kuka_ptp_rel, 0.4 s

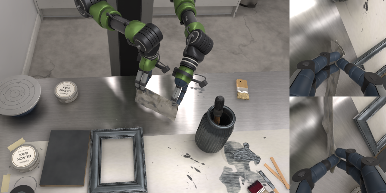R joints -37 10 95 16 -110 74, 458 30 110, 34 -22 -92, 77 -49 40, 0, tips 0 -6 145, 12 4 147, -12 4 146. L joints 2 -8 107 -139 50 -48, 532 150 109, 30 -20 -93, 78 -51 37, 0, tips 0 6 145, 12 -4 147, -12 -3 146. Torso joints 816. Camera 1099 -40 929, -59 8 -81, 8 100 4

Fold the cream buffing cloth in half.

R: PTP_REL {A1 -10.12, A2 -3.50, A3 -2.03, A4 -9.25, A5 9.35, A6 6.70}
L: PTP_REL {A1 8.44, A2 -7.16, A3 -3.30, A4 23.97, A5 -2.88, A6 -26.05}
